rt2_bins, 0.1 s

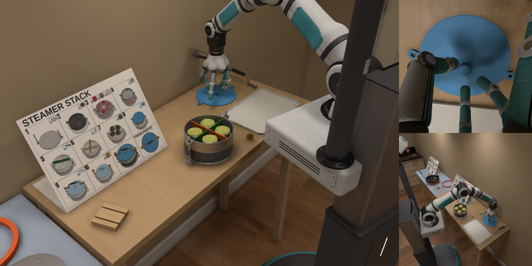R 704 -4 926, -1 0 -100, -49 -87 0, 41, tips 0 -30 146, 113 -36 129, 16 22 147, -16 22 147, -110 -36 132. Base. Camera -522 874 1763, 68 -44 -58, -55 -83 -2

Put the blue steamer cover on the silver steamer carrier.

0 128 128 128 128 128 128 190 128 128 128 128 128 128 128 128 128 128 128 128 128 128 128 128 128 128
